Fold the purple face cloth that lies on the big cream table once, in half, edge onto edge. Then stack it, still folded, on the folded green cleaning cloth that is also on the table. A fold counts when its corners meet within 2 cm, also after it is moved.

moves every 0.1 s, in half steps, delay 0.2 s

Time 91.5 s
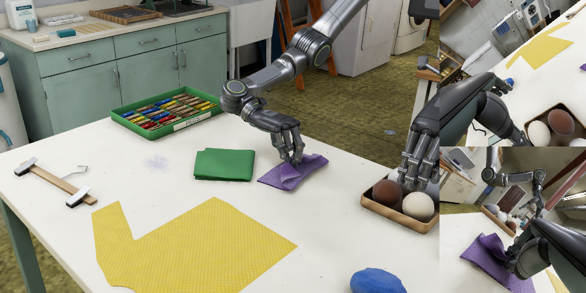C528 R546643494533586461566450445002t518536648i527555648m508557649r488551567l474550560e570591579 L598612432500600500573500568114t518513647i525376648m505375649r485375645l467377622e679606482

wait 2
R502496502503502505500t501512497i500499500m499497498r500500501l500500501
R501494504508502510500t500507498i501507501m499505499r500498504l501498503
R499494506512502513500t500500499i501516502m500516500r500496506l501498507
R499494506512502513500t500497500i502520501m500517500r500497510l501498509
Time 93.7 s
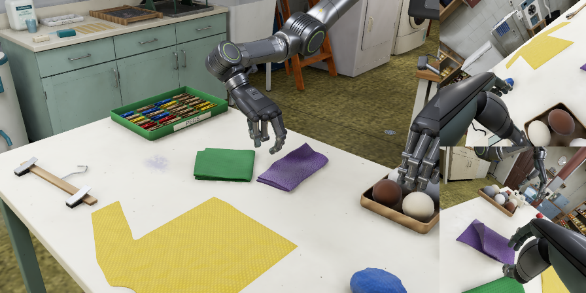C528 R526630494507600494567491426040t518527648i528585649m508585649r488547579l474547571e563578571 L598612432500600500573500568114t518513647i525376648m505375649r485375645l467377622e679606482

R504472464505546503500
R504472464505546505500
R502472464507546506500
R504472464505544505500
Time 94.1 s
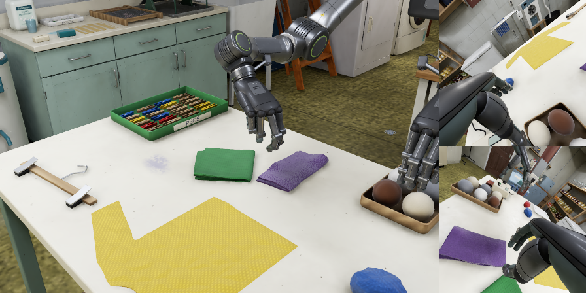C528 R526625489504600497545495411040t518527648i528585649m508585649r488547579l474547571e566582572 L598612432500600500573500568114t518513647i525376648m505375649r485375645l467377622e679606482

R504480474503532503500
hold
hold
hold
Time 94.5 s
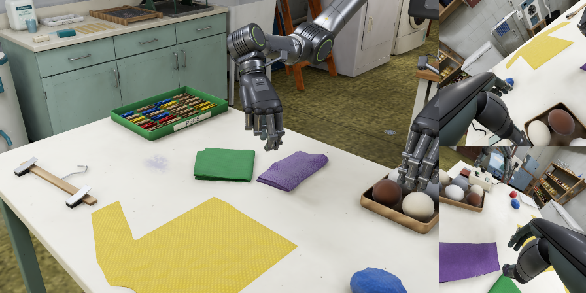C528 R526621483501600499524499403040t518527648i528585649m508585649r488547579l474547571e569585570 L598612432500600500573500568114t518513647i525376648m505375649r485375645l467377622e679606482

hold
hold
hold
hold
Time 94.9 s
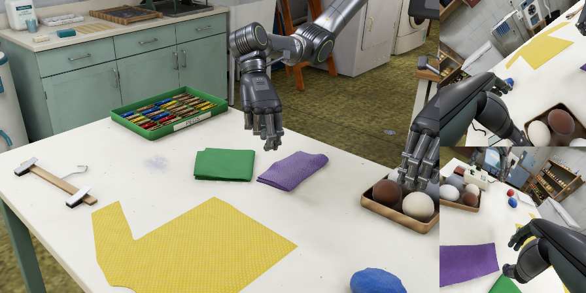C528 R526621482500600500519500402040t518527648i528585649m508585649r488547579l474547571e570585570 L598612432500600500573500568114t518513647i525376648m505375649r485375645l467377622e679606482

R504498501
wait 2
R508502500502516500500t500497500i500502500m500502500
R512506501502530500500t500493500i500506500m500506500
R516510501504542499500t500490500i500509500m500509500
R516510503504546499500t500489500i500510500m500510500
R514510503504548499500i500508500m500508500
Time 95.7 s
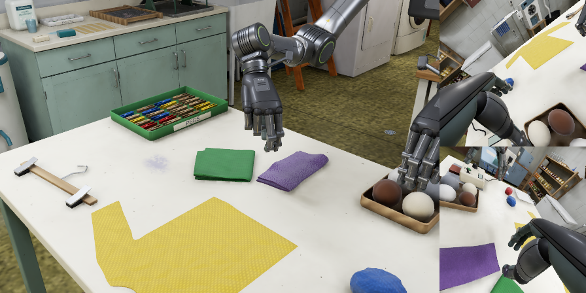C528 R527622482501600500513500401045t518525648i528587649m508587649r488547579l474547571e571587571 L598612432500600500573500568114t518513647i525376648m505375649r485375645l467377622e679606482

R514512501502548500500
R514512503502548500500
R516512503504548501500
R516512503504548499500
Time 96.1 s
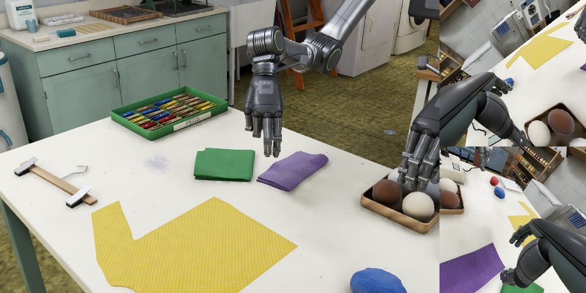C528 R529624483502600502485503401066t518514648i528598649m508598649r488547579l474547571e577594572 L598612432500600500573500568114t518513647i525376648m505375649r485375645l467377622e679606482

R514510501504546499500
R514512501504546499500
R512514503504546501500
R512518503504544501500
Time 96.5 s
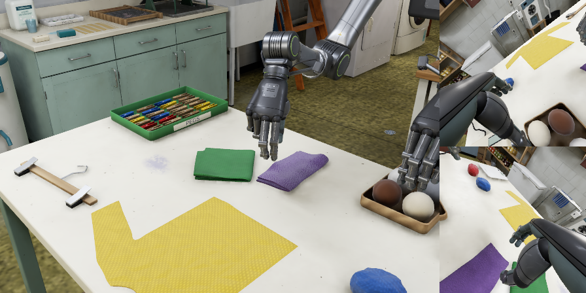C528 R531626483503600503458505409067t518514648i528598649m508598649r488547579l474547571e584599571 L598612432500600500573500568114t518513647i525376648m505375649r485375645l467377622e679606482

R512526503504538501500
R512544503502524500500
R508558502502512500500
R505548503
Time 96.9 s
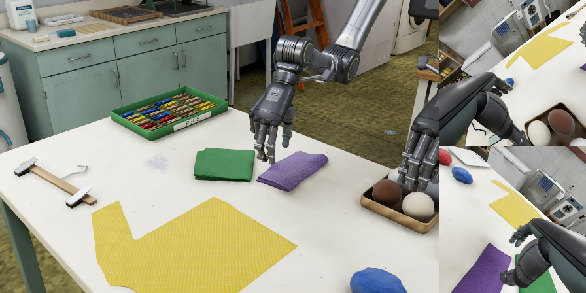C528 R532629483505600504437506423067t518514648i528598649m508598649r488547579l474547571e591601568 L598612432500600500573500568114t518513647i525376648m505375649r485375645l467377622e679606482

hold
hold
hold
R502498500
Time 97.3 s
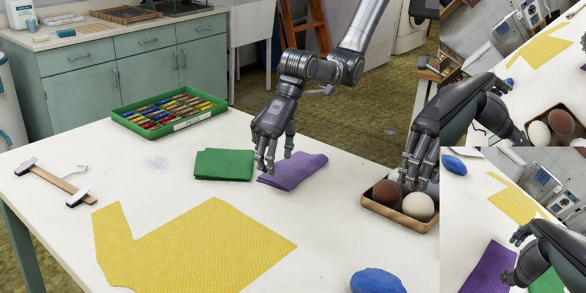C528 R533637484505600505433507427067t518514648i528598649m508598649r488547579l474547571e595604568 L598612432500600500573500568114t518513647i525376648m505375649r485375645l467377622e679606482

hold
R502506500
R502516500
R502528500
R500534500
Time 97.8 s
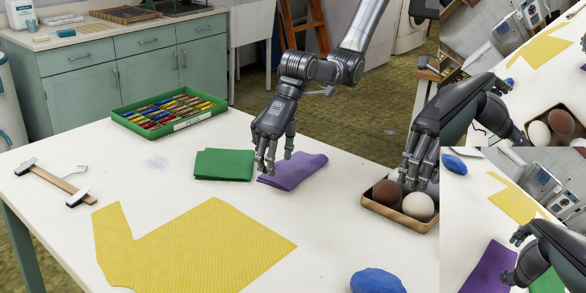C528 R533638483505600505433507426067t518514648i528598649m508598649r488547579l474547571e595604568 L598612432500600500573500568114t518513647i525376648m505375649r485375645l467377622e679606482

R500538500
R500538500
R502530502t500506500i500496500m500497500
R503516503t500507500i500495500m500495500
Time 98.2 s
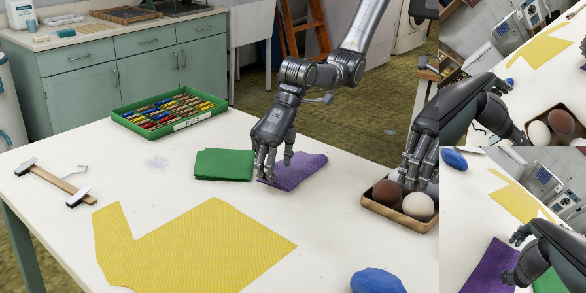C528 R533643483505600505433507426067t518514648i528598649m508598649r488547579l474547571e596604569 L598612432500600500573500568114t518513647i525376648m505375649r485375645l467377622e679606482

R507506506500500500500i500495500
R509506508502500498500i500495500m500495500
R507504508t501505500i500495500m500495500
R507506508i500495500m500495500
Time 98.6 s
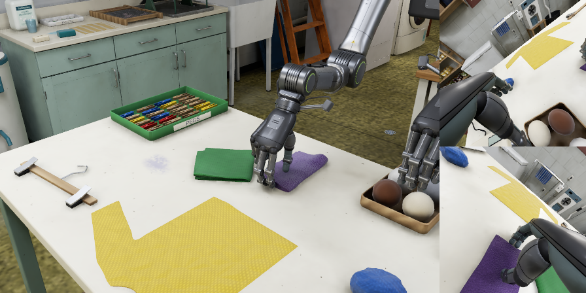C528 R533646483505600505433507426059t517517648i528594649m508594649r488547579l474547571e596605569 L598612432500600500573500568114t518513647i525376648m505375649r485375645l467377622e679606482

R506506510502500498500t501504500i500495500m500495500
R508506510503500497500t501505500i500495500m500495500
R510506510i500495500m500495500
R508506510t501505500i500495500m500496500
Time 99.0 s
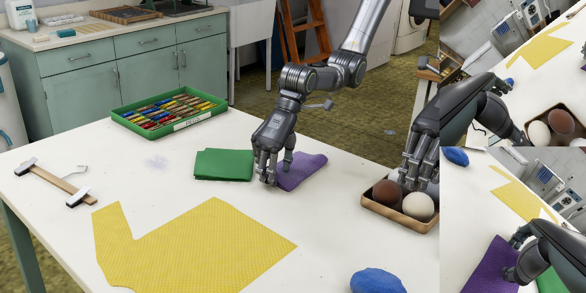C528 R534646484505600506433508426052t517521648i528591649m508589649r488547579l474547571e597605569 L598612432500600500573500568114t518513647i525376648m505375649r485375645l467377622e679606482

R508506510503500497500t501505500i500495500m500496500
R508506510t500505500i500495500m500496500
R510506510505500497500t500505500i500495500m500496500
R510506510t500505500i500494500m500496500
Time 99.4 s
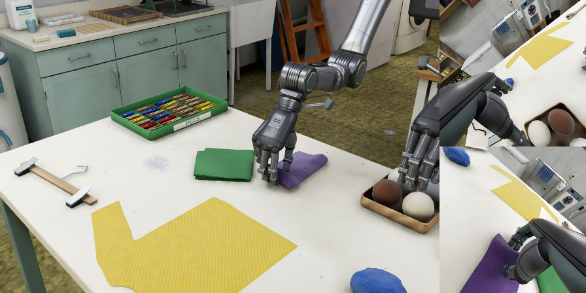C528 R535646485506600507433509426041t517526648i528586649m508583649r488547579l474547571e597606570 L598612432500600500573500568114t518513647i525376648m505375649r485375645l467377622e679606482

R510506510t501505500i500494500m500496500
R508506510t501505500i500494500m500496500
R508506510500500500500t501505500i500494500m500496500
R508506510t501505500i500494500m500495500
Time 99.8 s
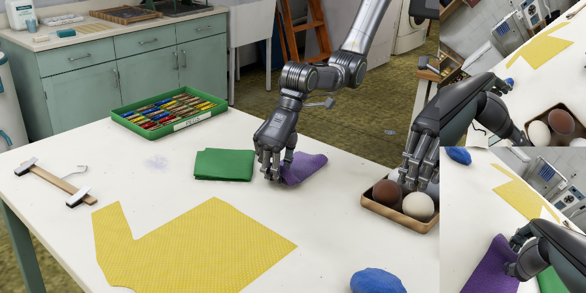C528 R536646486507599508433511426030t517531648i528580649m508578649r488547579l474547571e597606570 L598612432500600500573500568114t518513647i525376648m505375649r485375645l467377622e679606482

R510504510498500502500t501505500i500494500m500495500
R510504510t501505500i500494500m500495500
R508504510497502503500t501505500i500493500m500495500
R508506512t501506499i499492499m500494499
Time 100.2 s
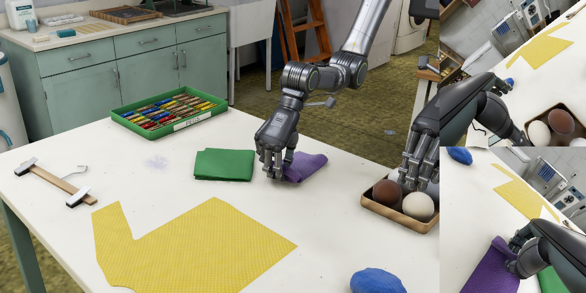C528 R537646487507599508433510426019t517537648i529574650m508573649r488547579l474547571e598607571 L598612432500600500573500568114t518513647i525376648m505375649r485375645l467377622e679606482

R508506512497500503500t501502499i499491499m499493499
R510506512498500502500m499493499
R508506510498500502500t501506498i499495498m499497498
Rt502512497i498494497m500496497r500501498l501500498
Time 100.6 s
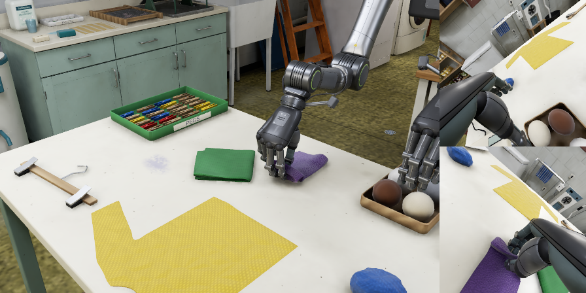C528 R538646488505600506433508426015t517538649i529570651m508570650r488547579l474547571e600609572 L598612432500600500573500568114t518513647i525376648m505375649r485375645l467377622e679606482

R505506507t502516497i498492497m500495497r500500496l501500497
hold
Rr500500496l501501497
Rr500500497l501501497
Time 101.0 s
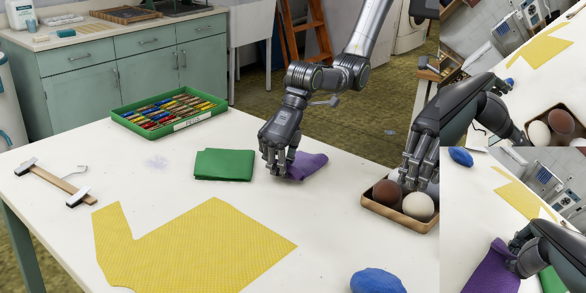C528 R538646488505600505433507426013t516538648i528568650m508569649r488548577l475547569e601610573 L598612432500600500573500568114t518513647i525376648m505375649r485375645l467377622e679606482

Rt502514496m499493497r500500497
Rr500501497l500500497
R501502504r500501497
R497484503495500505500r500501497l500500497
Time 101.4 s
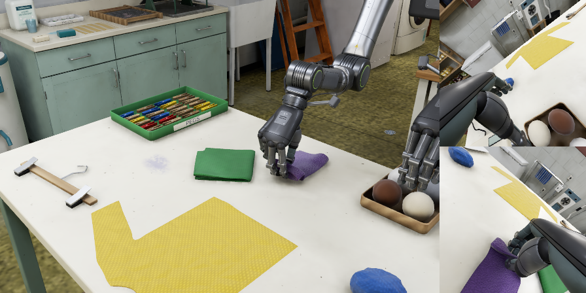C528 R538646488505600505433507426012t516539649i529568650m508569649r489548573l475548565e601610573 L598612432500600500573500568114t518513647i525376648m505375649r485375645l467377622e679606482

R493460503490500510500r499501497l500501498
R489440502484500515500l500501498
R490430500482500517500m500494498r499501498
R494446499r500502499l500501499
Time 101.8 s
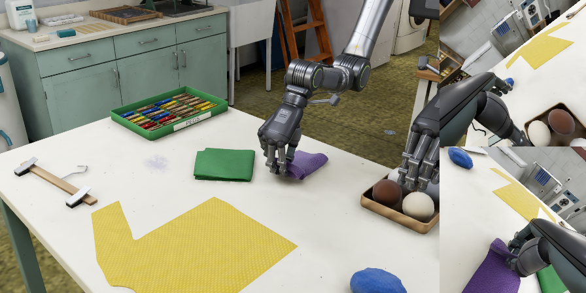C528 R538644488503600503433504426009t516541648i528567650m507569649r489549569l475548562e602610574 L598612431500600500573500568114t518513647i525376648m505375649r485375645l467377622e679606482

Rr500502499
R500490500
hold
hold
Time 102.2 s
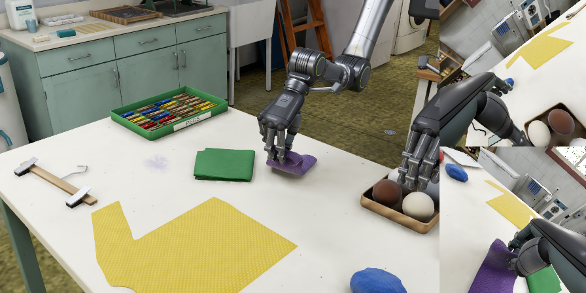C528 R536635488496600495433493426009t517541648i528566650m508569649r488550567l474550561e603611575 L598612432500600500573500568114t518513647i525376648m505375649r485375645l467377622e679606482

hold
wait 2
R500498502
hold
hold
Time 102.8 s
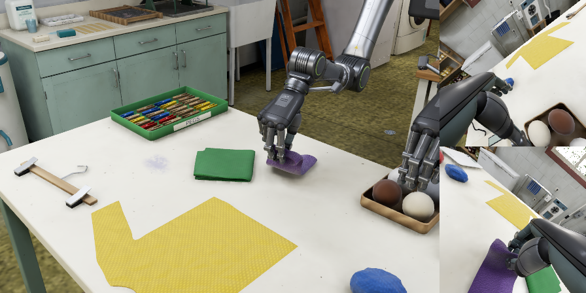C528 R536635488496600495433493426009t517541648i528566650m508569649r488551567l474550561e602611575 L598612432500600500573500568114t518513647i525376648m505375649r485375645l467377622e679606482

hold
R494486507497514505500
R487474512494528509500
R482466517492540510500
R480466518492544510500
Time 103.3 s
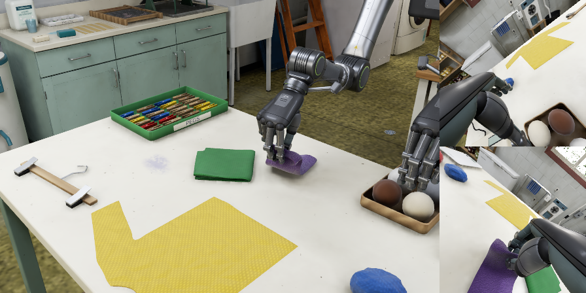C528 R535635488495600495432493427009t517541648i528566650m508569649r488551567l474550561e602611575 L598612432500600500573500568114t518513647i525376648m505375649r485375645l467377622e679606482

R475468519494544511500t503512497
R468470524493542513500
R454474533492540517500
R440480542493540523500i499493498
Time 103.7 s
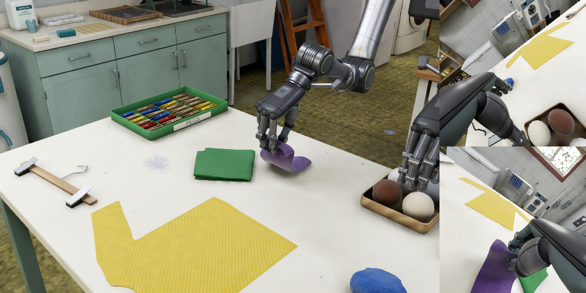C528 R531630490488599492417485446008t515541648i528566650m508569650r488551567l474550561e606612574 L598612432500600500573500568114t518513647i525376648m505375649r485375645l467377622e679606482

R428486550493538525500
R423488553494538527500m499493497
R421490553494536527500t504512497
R420494548494536527500
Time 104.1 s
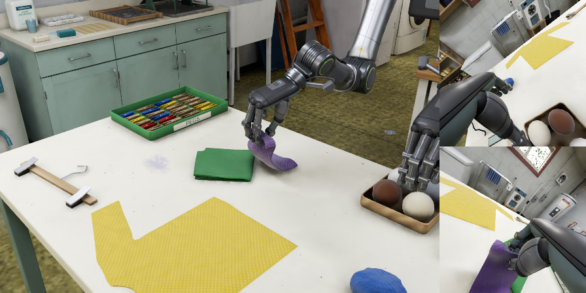C528 R521626496475597492409474467008t515541648i529565650m508569650r488551567l474550561e607612574 L598612432500600500573500568114t518513647i525376648m505375649r485375645l467377622e679606482

R419502536495526525500
R420510522495518523500
R420518509498508520500
R426526500498504518500
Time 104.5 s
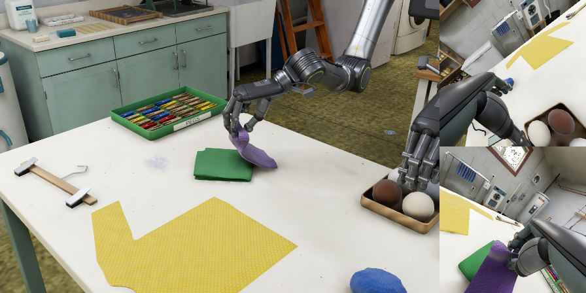C528 R507625504460592494409460486008t515542648i529565650m508569650r488551567l474550561e603612577 L598612432500600500573500568114t518513647i525376648m505375649r485375645l467377622e679606482

R437530497
R452530496
R472522498
hold
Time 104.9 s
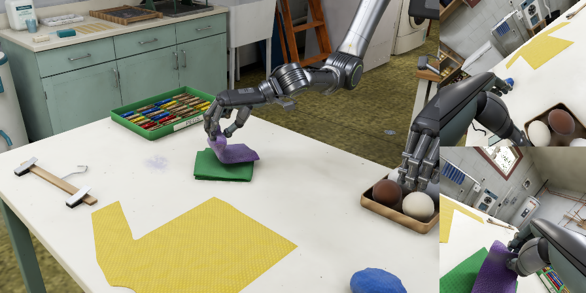C528 R493629505451587495413451490008t515542648i529565650m508569650r488551567l474550561e596609577 L598612432500600500573500568114t518513647i525376648m505375649r485375645l467377622e679606482

hold
R502496500
hold
hold
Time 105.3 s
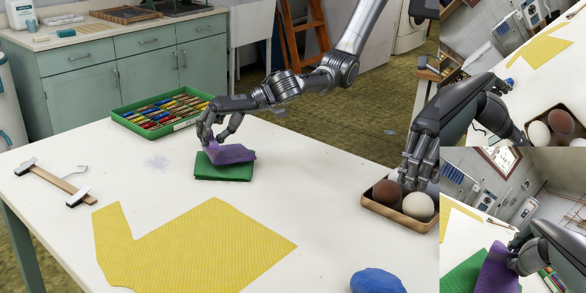C528 R489632504450587495414450491008t515542648i529565650m508569650r488551567l474550561e594608577 L598612432500600500573500568114t518513647i525376648m505375649r485375645l467377622e679606482

hold
R504498499500488502500
R505496497500478502500
R507498497500468500500
R507496497498466500500
R507498497498466500500
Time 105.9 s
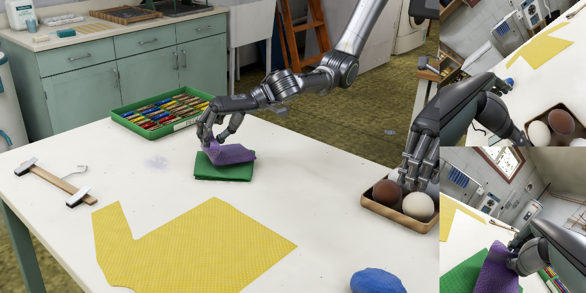C528 R490632504450586491415450484008t515542648i529566650m508569650r488551567l474550561e594609579 L598612432500600500573500568114t518513647i525376648m505375649r485375645l467377622e679606482

R505496497498466500500
hold
R502498500500486500500
hold
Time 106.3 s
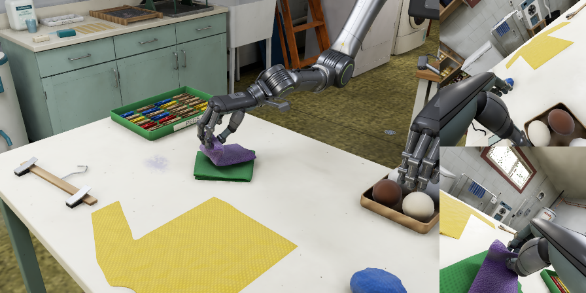C528 R490632502453587482420450468008t517542648i529566650m508569650r488551567l474550561e592610586 L598612432500600500573500568114t518513647i525376648m505375649r485375645l467377622e679606482

hold
hold
R502496500
Rt502506498i499499499m500499499r500499502l501499502
Rt501494500i500511500m500509500r500499505l500499504
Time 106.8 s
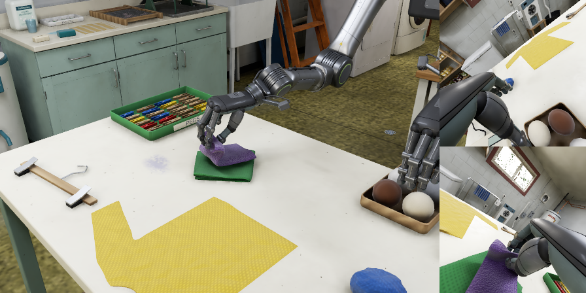C528 R490632502454587480421450465008t517542648i529566650m508568650r488551567l474550561e591611588 L598612432500600500573500568114t518513647i525376648m505375649r485375645l467377622e679606482

Rt501486500i500518500m500515499r500499507l501497507
Rt501485500i499516499m500515499r500499505l501498508
Rm500509500
Rt500496500r500500502l500500502
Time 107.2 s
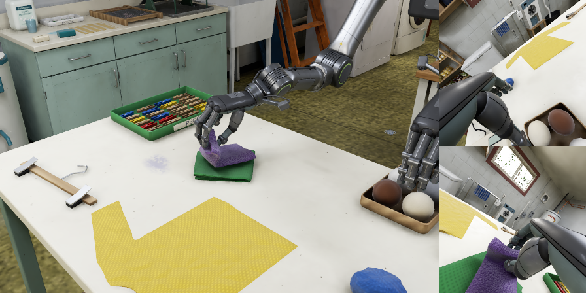C528 R490632502454587480421450465022t518536648i529575650m508576649r488549572l474548565e591611588 L598612432500600500573500568114t518513647i525376648m505375649r485375645l467377622e679606482

Ri500501500r500500502l500500501
R504492501m500499500r500500502
R505470503r500500502
R505446505500502498500t500499500i500502500m500501500r500500502
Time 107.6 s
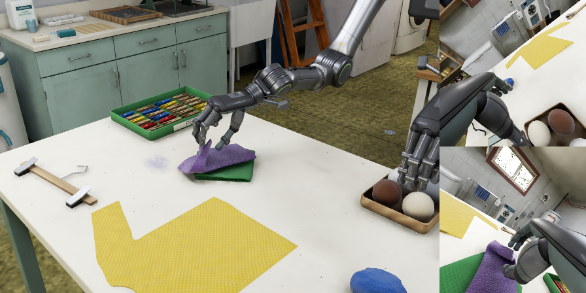C528 R490632502454587480421450465041t518526648i528585649m508585649r488549575l474547570e591611588 L598612432500600500573500568114t518513647i525376648m505375649r485375645l467377622e679606482

R508436510502508490500t500495500i500505500m500505500r500499502
R511444517504514480500t500493500i500507500m500507500
R515460524506518473500m500506500
R518470529507522467500
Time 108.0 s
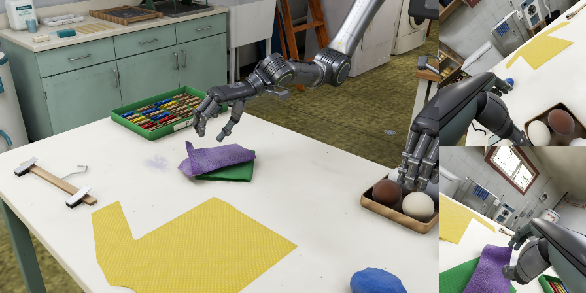C528 R491626503455587481420451466044t518525648i528587649m508586649r488549578l474547571e590610588 L598612432500600500573500568114t518513647i525376648m505375649r485375645l467377622e679606482

R522474531510524465500
R521474533510524463500
R521474533510524463500
R521476535510524463500
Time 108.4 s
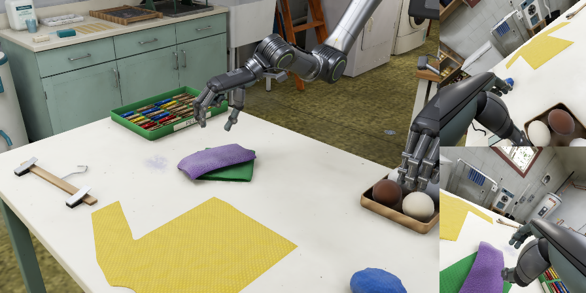C528 R494620508471595490408470476055t518519648i528592649m508592649r488548578l474547571e585606585 L598612432500600500573500568114t518513647i525376648m505375649r485375645l467377622e679606482

R521476533510524463500
R520478533510522463500
R513482523508516473500
R509490514
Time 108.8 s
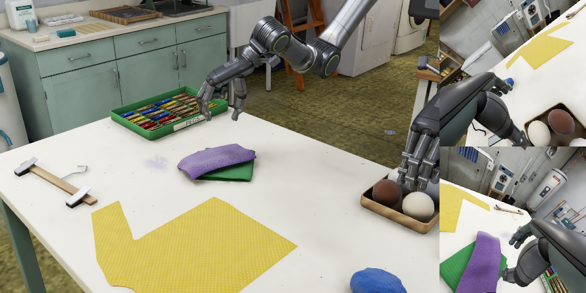C528 R499617514491600497401491488055t518519648i528592649m508592649r488548578l474547571e579601583 L598612432500600500573500568114t518513647i525376648m505375649r485375645l467377622e679606482

hold
hold
hold
hold
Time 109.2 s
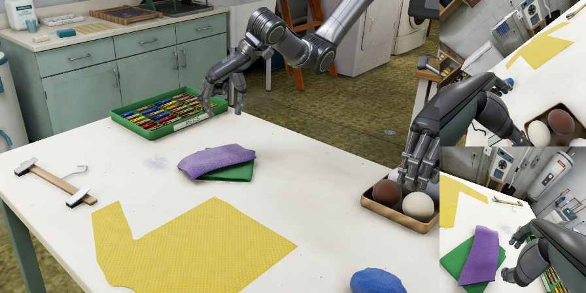C528 R500615517500600500400500493055t518519648i528592649m508592649r488548578l474547571e575596582 L598612432500600500573500568114t518513647i525376648m505375649r485375645l467377622e679606482

R468500526497490503500
R434502549496478507500
R407504572496470511500
R399504578496468511500
R399502580493466513500
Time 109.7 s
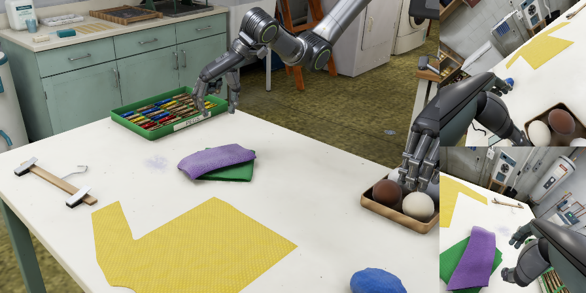C528 R494616521498600500401498486055t518519648i528592649m508592649r488548578l474547571e572596586 L598612431500600500573500568114t518513647i525376648m505375649r485375645l467377622e679606482

R399500580493466513500
R399502580493466513500
R397502578495466513500
R397502578495466513500
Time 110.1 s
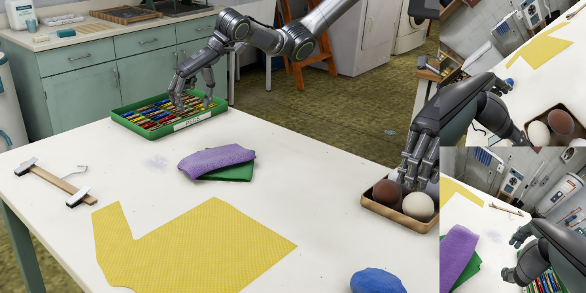C528 R476617533492600496406491467055t518519648i528592649m508592649r488548578l474547571e563592602 L598612432500600500573500568114t518513647i525376648m505375649r485375645l467377622e679606482

R397502580495466513500
R397500580493466513500
R404500575493470513500
R431498555494480511500
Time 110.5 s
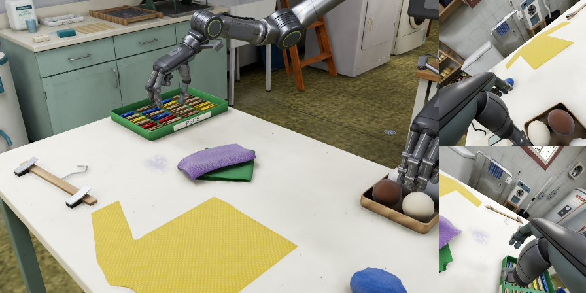C528 R458618546488599492415485449055t518519648i528592649m508592649r488548578l474547571e555583614 L598612432500600500573500568114t518513647i525376648m505375649r485375645l467377622e679606482

R465496531496490507500
hold
hold
hold
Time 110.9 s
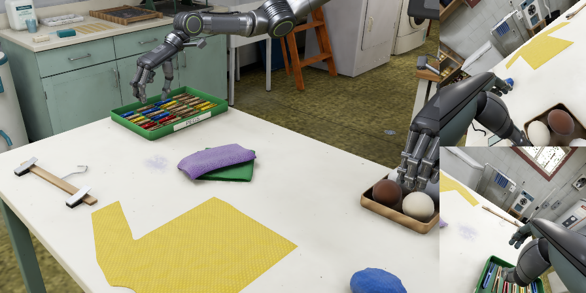C528 R447618554484598487422480440055t518519648i528592649m508592649r488548578l474547571e549575618 L598612432500600500573500568114t518513647i525376648m505375649r485375645l467377622e679606482

hold
hold
hold
R504496499
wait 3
